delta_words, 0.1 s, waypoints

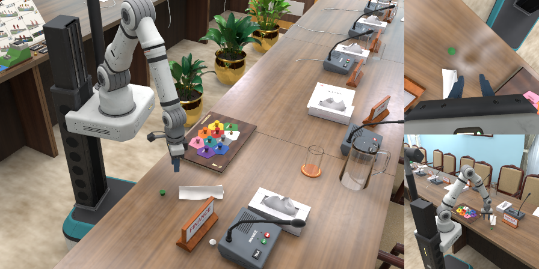R -72 1015 1175, 1 100 1, -26 -1 97, 36. Base. Camera 1105, 2 59 81, 100 -3 0

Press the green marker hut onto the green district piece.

R left 45 down 25 near 65 ccw 2 B500500500
